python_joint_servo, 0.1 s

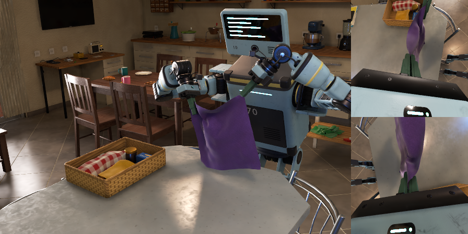R joints 104 39 -54 107 95 -91 -29, 489 -117 1174, 21 48 -85, 97 4 26, 2. L joints 125 43 -64 102 108 -81 -27, 479 116 1290, 30 -58 -76, -94 -4 -35, 1. Torso joints 457. Base. Camera 1773 805 1685, -74 -59 -32, -62 79 -3
right.servo_j([1.824, 0.684, -0.938, 1.862, 1.654, -1.590, -0.497])
right.gripper.move(0.002)
left.servo_j([2.189, 0.759, -1.115, 1.786, 1.886, -1.420, -0.478])
left.gripper.move(0.001)
torso.move(0.457)
base.move(0.000, 0.000, 0.000)

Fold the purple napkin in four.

right.servo_j([1.993, 0.653, -0.996, 1.918, 1.590, -1.761, -0.374])
right.gripper.move(0.000)
left.servo_j([2.086, 0.904, -1.063, 1.876, 1.961, -1.308, -0.596])
left.gripper.move(0.000)
torso.move(0.456)
